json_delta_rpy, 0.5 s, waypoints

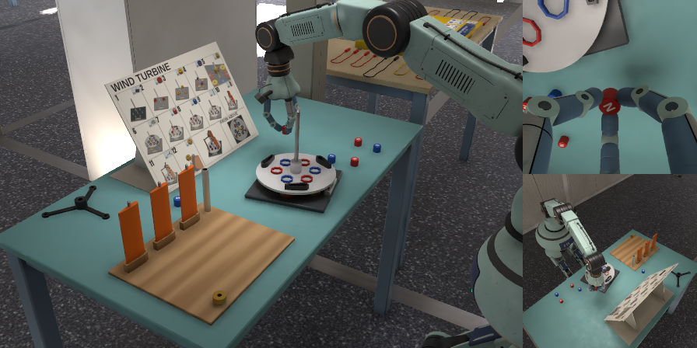R 602 -194 100, -11 -5 -99, 79 -60 -6, 17, tips 0 -16 146, 14 8 146, -15 9 146. Base. Camera -2 970 713, 44 -75 -50, -86 -50 0

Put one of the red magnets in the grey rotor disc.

{"arm": {"position": {"x": 27.8, "y": 95.4, "z": 5.2}, "rotation": {"roll": 0.2, "pitch": -0.2, "yaw": 4.5}, "grip": 0.01, "thumb": {"thumb_x": 0.0, "thumb_y": 8.1, "thumb_z": -3.6}, "index": {"index_x": -10.5, "index_y": -6.4, "index_z": -5.4}, "middle": {"middle_x": 9.0, "middle_y": -6.0, "middle_z": -5.0}}}
